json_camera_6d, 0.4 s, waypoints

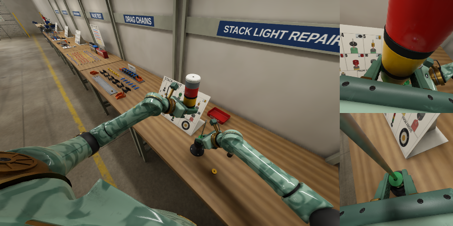R 170 143 644, -38 15 91, 83 -38 41, 27. L 102 -27 555, 80 2 60, 47 59 -65, 55. Base. Camera 669, 0 -73 -68
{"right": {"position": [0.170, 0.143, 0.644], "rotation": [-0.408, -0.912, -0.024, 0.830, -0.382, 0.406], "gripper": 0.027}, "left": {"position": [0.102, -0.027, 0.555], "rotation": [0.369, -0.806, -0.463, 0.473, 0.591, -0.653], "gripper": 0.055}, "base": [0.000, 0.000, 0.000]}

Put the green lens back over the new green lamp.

{"right": {"position": [0.170, 0.150, 0.650], "rotation": [-0.408, -0.913, -0.024, 0.831, -0.382, 0.405], "gripper": 0.000}, "left": {"position": [0.102, -0.028, 0.554], "rotation": [0.368, -0.806, -0.463, 0.473, 0.591, -0.653], "gripper": 0.046}, "base": [0.000, 0.000, 0.000]}
